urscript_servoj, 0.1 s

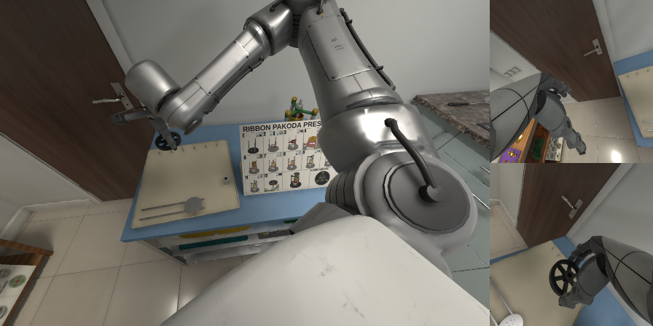R joints 103 54 -99 131 57 -73 110, 588 -65 284, 1 0 -100, 100 -3 1, 72, tips 11 4 134, 26 92 136, 7 92 135, -11 47 60. L joints 62 69 -19 124 75 -106 57, 583 316 464, 0 0 -100, -100 0 0, 104, tips 9 10 133, 25 -112 135, 7 -113 135, -11 -113 131. Torso joints 748. Base. Head -35 50. Camera 119 -41 641, 52 -37 -77, -57 -82 0
servoj([1.7963, 0.9362, -1.7240, 2.2849, 0.9885, -1.2827, 1.9169]) # right
rq_move(78) # right
set_thumb([0.011, 0.004, 0.134]) # right
set_index([0.026, 0.092, 0.136]) # right
set_middle([0.007, 0.092, 0.135]) # right
set_ring([-0.011, 0.047, 0.060]) # right
servoj([1.0802, 1.2117, -0.3282, 2.1705, 1.3149, -1.8545, 0.9952]) # left
rq_move(0) # left
set_thumb([0.009, 0.010, 0.133]) # left
set_index([0.025, -0.112, 0.135]) # left
set_middle([0.007, -0.113, 0.135]) # left
set_ring([-0.011, -0.113, 0.131]) # left
set_torso([0.748])
set_base([0.000, 0.000, 0.0000])
set_head([-0.6107, 0.8795])

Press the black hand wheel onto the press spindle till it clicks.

servoj([1.7844, 1.1109, -1.7322, 2.3543, 0.9867, -1.2427, 1.8203]) # right
rq_move(114) # right
set_thumb([0.011, 0.024, 0.134]) # right
set_index([0.025, 0.083, 0.135]) # right
set_middle([0.007, 0.083, 0.134]) # right
set_ring([-0.011, 0.046, 0.061]) # right
servoj([1.0791, 1.2120, -0.3286, 2.1701, 1.3136, -1.8538, 0.9939]) # left
set_head([-0.6095, 0.8790])
